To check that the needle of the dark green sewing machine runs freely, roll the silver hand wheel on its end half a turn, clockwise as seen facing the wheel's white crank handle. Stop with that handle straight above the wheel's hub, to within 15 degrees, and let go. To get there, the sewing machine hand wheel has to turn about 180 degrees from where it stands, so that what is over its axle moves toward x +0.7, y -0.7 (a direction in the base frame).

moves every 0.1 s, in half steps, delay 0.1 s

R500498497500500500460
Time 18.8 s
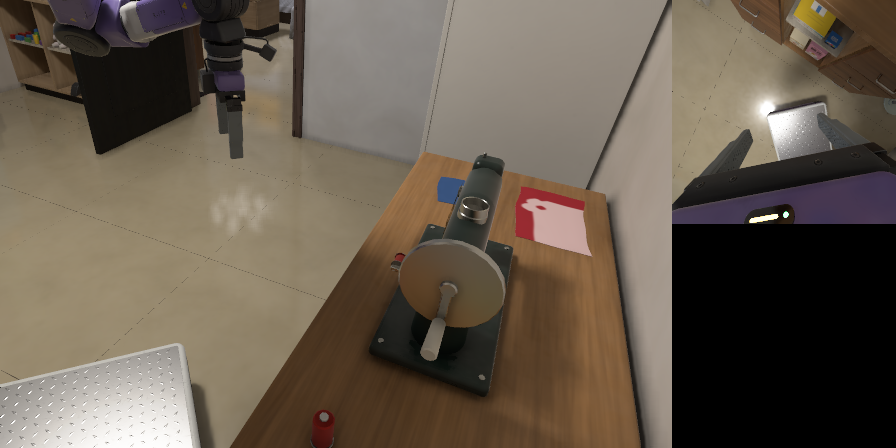C535 R454602463500600500538500408110e378556495

R513502482499498499460e519498509
R535510462498496496460e549492526
R553518440498492493460e578490534
R564520423498488490500e588512514
R568518415498486487500e580542479
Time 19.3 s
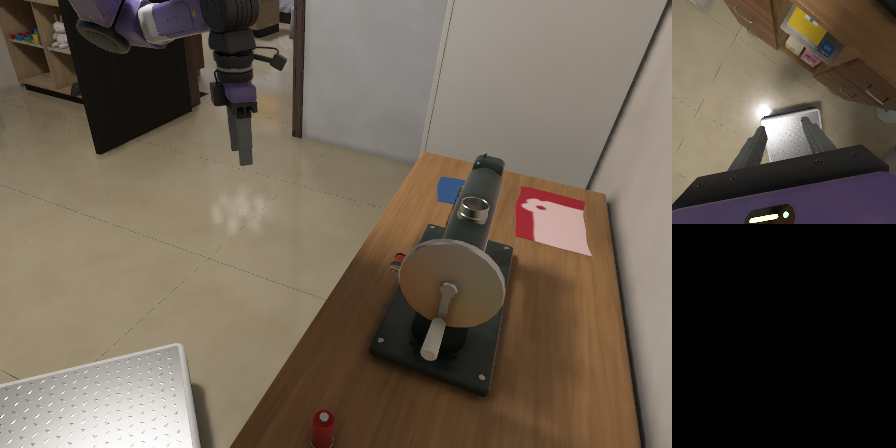C535 R461605455502600499541498409059e388554499

R566516411498486485500e569560455
R563512408497484483500e561562442
R562508407495482482500e557558436
R559504404495480482500e554554430
R556502402496480480500e549552423
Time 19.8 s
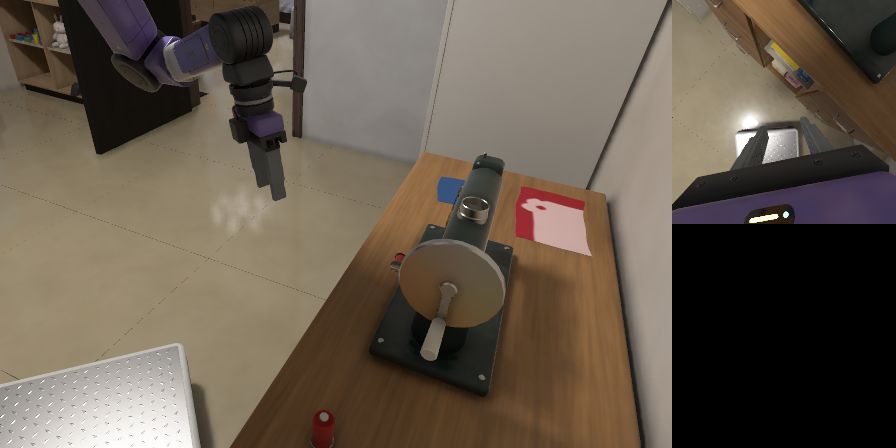C535 R480610428518598497555488417055e408569487

R553500402496480480500e544548418
R551496400495480479500e539544414
R550492402495478479500e532540407
R550490402496478477500e524538397
R551488400495478476500e514534388
